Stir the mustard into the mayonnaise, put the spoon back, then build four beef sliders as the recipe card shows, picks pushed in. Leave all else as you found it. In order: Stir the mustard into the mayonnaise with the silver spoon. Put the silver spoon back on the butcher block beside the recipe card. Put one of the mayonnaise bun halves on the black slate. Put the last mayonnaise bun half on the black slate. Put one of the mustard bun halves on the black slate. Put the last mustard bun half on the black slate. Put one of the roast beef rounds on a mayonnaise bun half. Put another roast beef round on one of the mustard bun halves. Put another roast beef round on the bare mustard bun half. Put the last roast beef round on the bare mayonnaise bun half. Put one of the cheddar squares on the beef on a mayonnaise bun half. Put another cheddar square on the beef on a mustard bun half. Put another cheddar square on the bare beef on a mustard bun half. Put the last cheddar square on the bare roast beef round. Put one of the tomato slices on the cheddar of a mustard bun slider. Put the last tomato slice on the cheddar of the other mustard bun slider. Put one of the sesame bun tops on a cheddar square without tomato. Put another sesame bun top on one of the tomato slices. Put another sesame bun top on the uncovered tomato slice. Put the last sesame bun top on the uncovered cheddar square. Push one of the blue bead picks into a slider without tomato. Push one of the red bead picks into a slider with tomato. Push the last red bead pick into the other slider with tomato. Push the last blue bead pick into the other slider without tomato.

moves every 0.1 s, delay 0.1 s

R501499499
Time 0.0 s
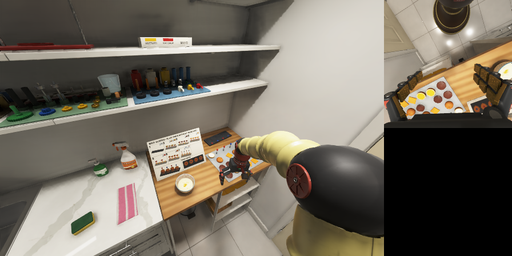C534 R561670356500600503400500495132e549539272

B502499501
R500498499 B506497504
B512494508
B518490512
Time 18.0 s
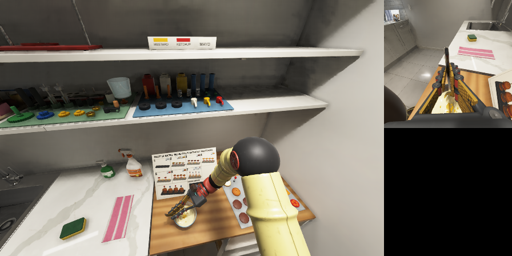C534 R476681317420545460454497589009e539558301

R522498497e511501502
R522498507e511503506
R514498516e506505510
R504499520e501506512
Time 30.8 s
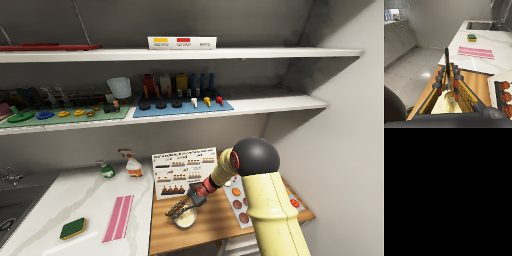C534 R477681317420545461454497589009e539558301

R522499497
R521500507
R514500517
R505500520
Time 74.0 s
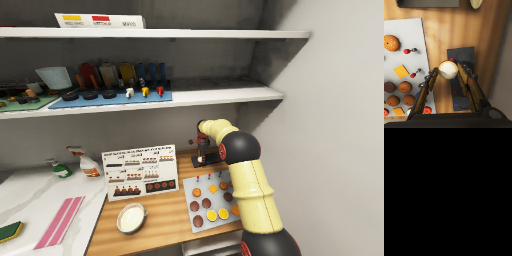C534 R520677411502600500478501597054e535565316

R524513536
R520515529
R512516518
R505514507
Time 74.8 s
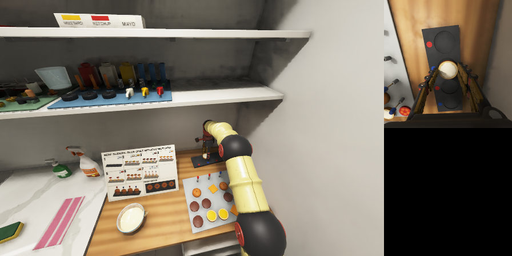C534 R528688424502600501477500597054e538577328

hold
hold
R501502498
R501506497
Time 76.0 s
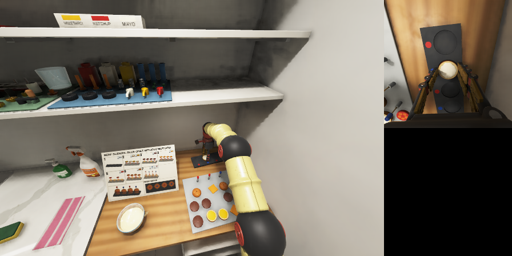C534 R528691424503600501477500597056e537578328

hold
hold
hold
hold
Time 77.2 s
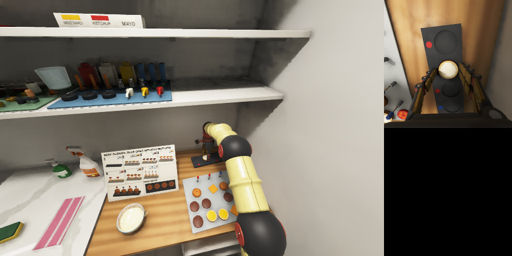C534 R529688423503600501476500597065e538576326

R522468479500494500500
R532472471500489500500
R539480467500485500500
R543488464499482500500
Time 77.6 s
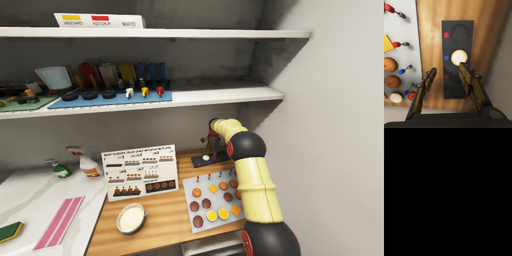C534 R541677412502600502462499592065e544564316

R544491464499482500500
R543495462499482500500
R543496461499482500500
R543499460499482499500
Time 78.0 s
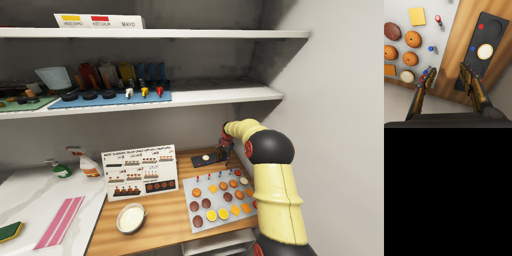C534 R559675396501600502438499579065e551555304

R544500462500482499500
R543503463499481499500
R541505464499482499500
R537511467499484499500
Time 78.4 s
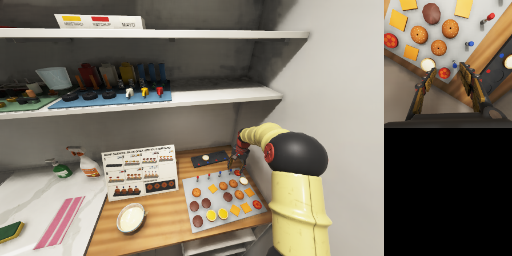C534 R577677381501600503419499559065e557550295

R532515471499487499500
R521516481500492499500
R511516490500496499500
R503512496
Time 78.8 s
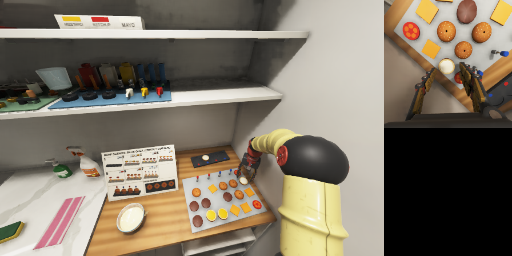C534 R587684372501600503412499547065e561551293

R500508499
R499503499
hold
R500499499
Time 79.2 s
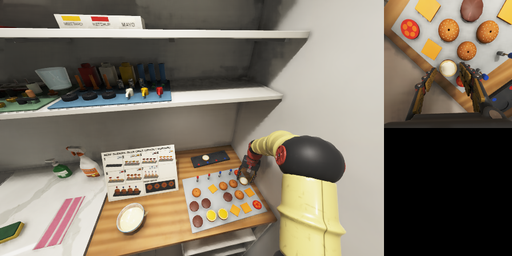C534 R587687372501600503412500547066e561552293

R500499499
hold
hold
R499498499
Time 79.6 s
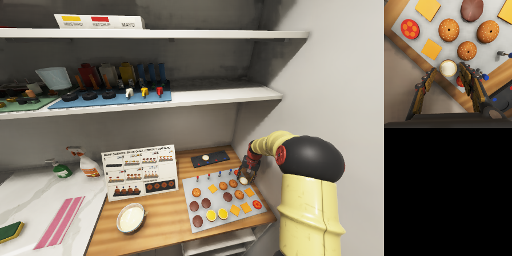C534 R587687372501600503412500547066e561552294

R498498499
hold
hold
hold
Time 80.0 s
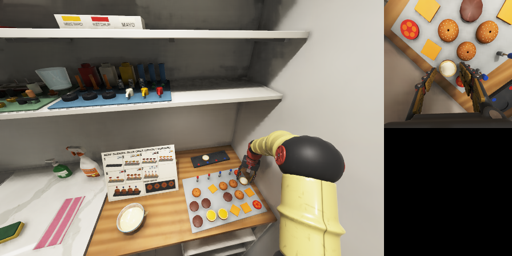C534 R587687372501600503412500547065e561552294

R501505501
R502511502
R501511501
R500506500
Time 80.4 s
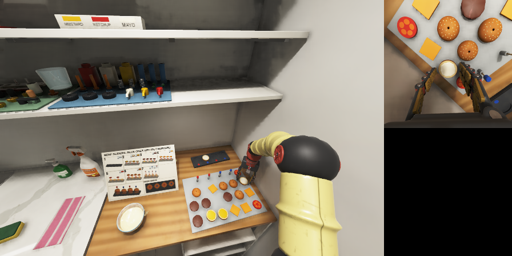C534 R587691373501600502412500547066e562554296

R500502499
hold
hold
R499498499500500500486
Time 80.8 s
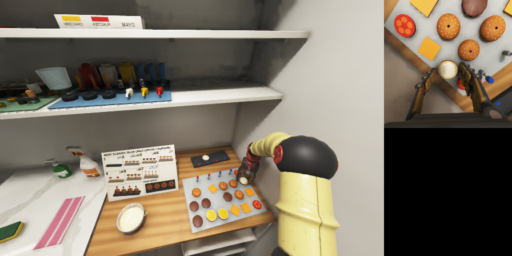C534 R588692373501600503412500547066e562554297

R500499499
hold
R500499499
hold
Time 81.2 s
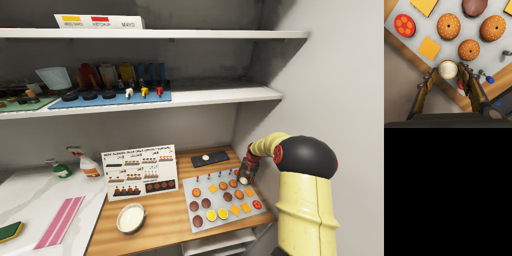C534 R588692373501600503412500547055e562554297

hold
hold
hold
R500491499
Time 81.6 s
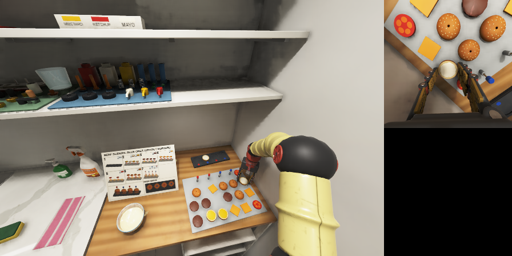C534 R588692373501600503412500547055e562554297

R499482500
R495471506
R489467513
R483470525
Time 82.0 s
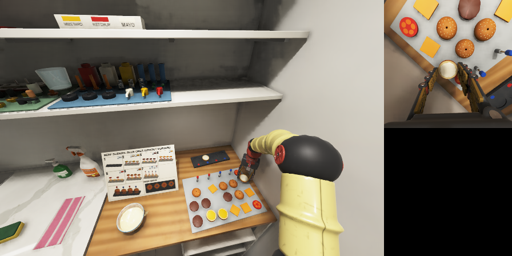C534 R586682376501600503412500547055e560551294

R479477535
R477487543
R477494545
R478498545
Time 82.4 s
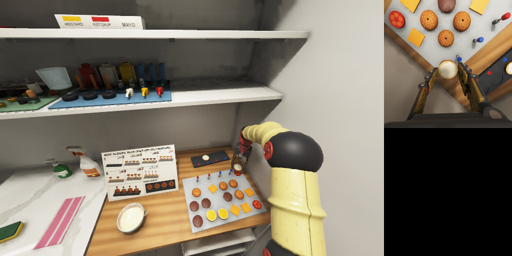C534 R577675393502600502412501547055e557556304

R480498545
R482500546
R482502547
R485506548
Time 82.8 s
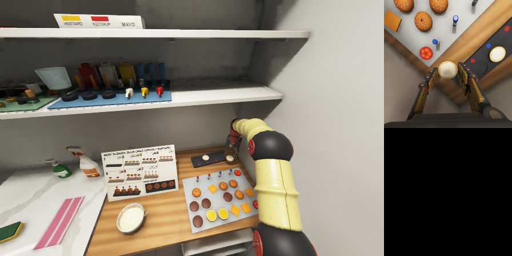C534 R569676414501600502412501547055e555566318

R488509548
R492514541
R495516531
R498516518
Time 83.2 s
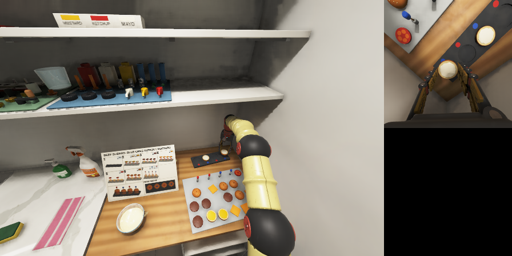C534 R565682431501600501412501547055e554582331

R499513508
R500510501
R500506499
R501503498
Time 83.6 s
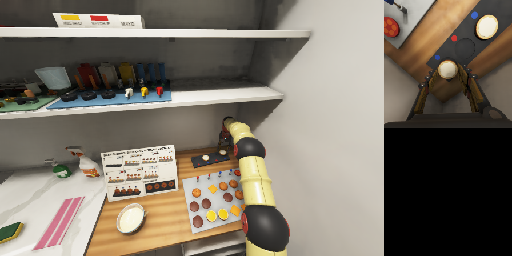C534 R565687434501600503412500547055e554586334

hold
R500499499
hold
R500499499
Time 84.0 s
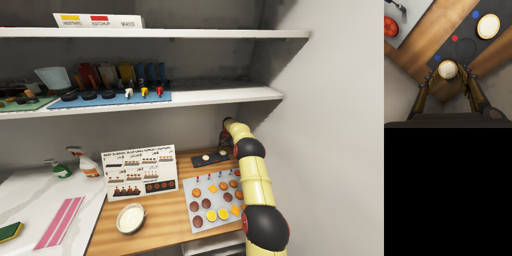C534 R565688434501600503412500547055e554586334

R500503498
R500507498
R499508498
R499505499500500500515
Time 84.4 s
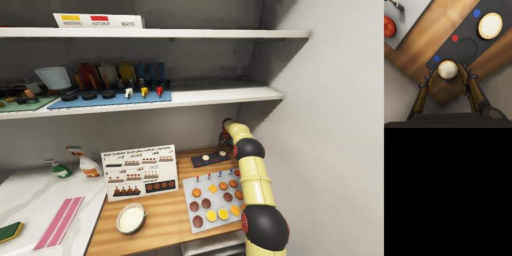C534 R565691434501600502412500547055e554587335

R500502499500500500510
hold
hold
hold
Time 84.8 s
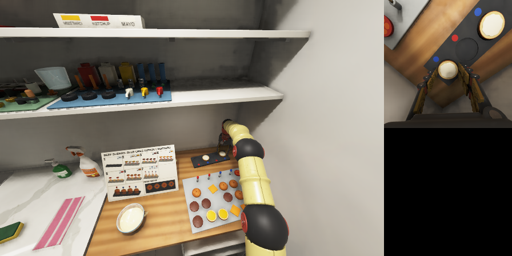C534 R565692434501600502412500547065e554588335

hold
hold
hold
hold
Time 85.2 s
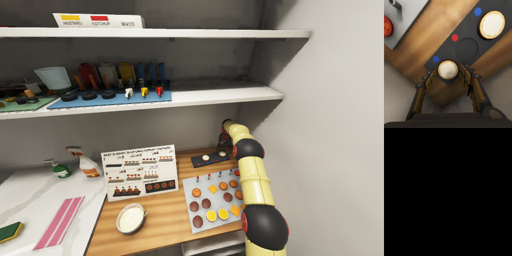C534 R565692434501600502412500547065e554588335

hold
hold
R500498498
hold
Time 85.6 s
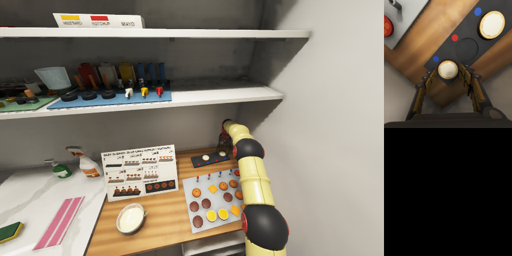C534 R565692434501600502412500547065e554588335

hold
hold
R501489498
R500479495
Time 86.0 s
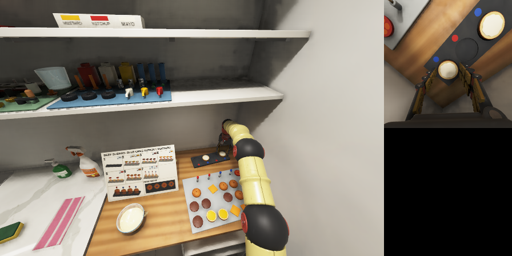C534 R565691433501600502412500547065e554587334

R497470484500501500500
R494469471500503501500
R492473459500505500500
R491480450500506500500
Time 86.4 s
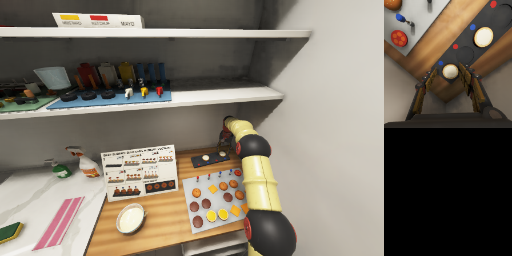C534 R562679423501600503414499550065e552573324

R490486446499507500500
R490489445499508500500
R489493444499508500500
R488494443499508501500
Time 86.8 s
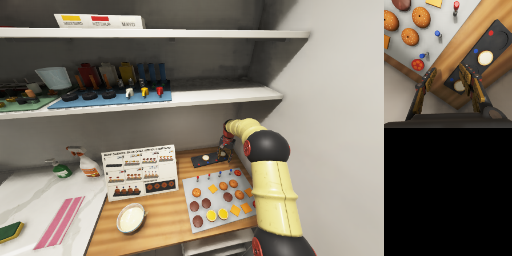C534 R557675400502600504420499560065e550557306

R489496443499508501500
R490498444498508500500
R491499444498508500500
R491499444499507500500
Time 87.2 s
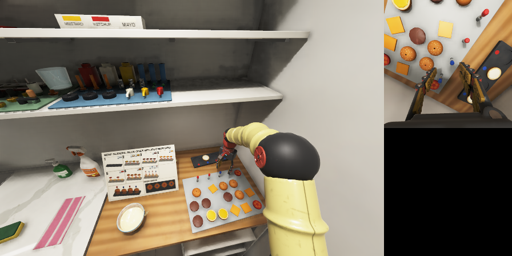C534 R552674377502600503427499569065e547547289

R492499444499507501500
R492499444499508501500
R492500445499508500500
R491502446499507500500
